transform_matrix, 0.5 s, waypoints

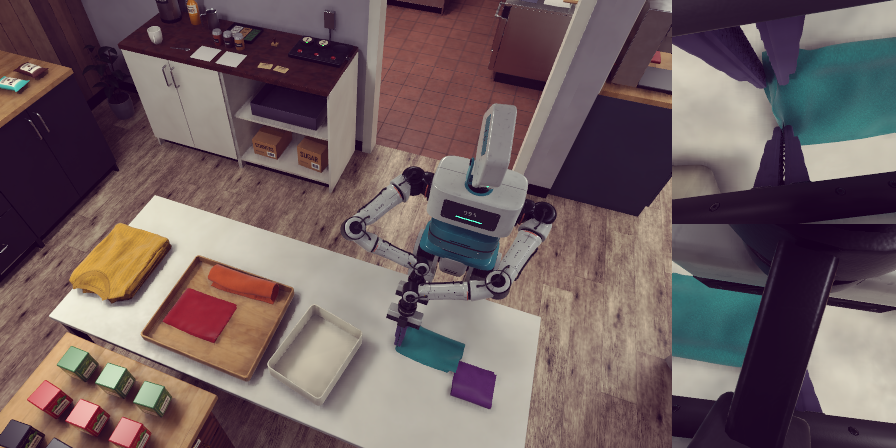R 427 -110 18, 51 1 -86, -2 -100 -3, 13. L 516 -110 17, 31 1 -95, 2 100 2, 3. Base. Camera 1354 -13 1721, -59 -25 -77, -39 92 -1
right matrix: 0.860 -0.018 0.510 0.427 -0.028 -1.000 0.013 -0.110 0.510 -0.026 -0.860 0.018; gripper: 0.013
left matrix: -0.950 0.017 0.312 0.516 0.022 1.000 0.014 -0.110 -0.312 0.020 -0.950 0.017; gripper: 0.003
base: 0.000 0.000 0.000

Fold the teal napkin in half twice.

right matrix: 0.867 -0.018 0.499 0.425 -0.031 -0.999 0.017 -0.109 0.498 -0.030 -0.867 0.016; gripper: 0.006
left matrix: -0.951 0.013 0.310 0.518 0.020 1.000 0.019 -0.106 -0.310 0.024 -0.951 0.013
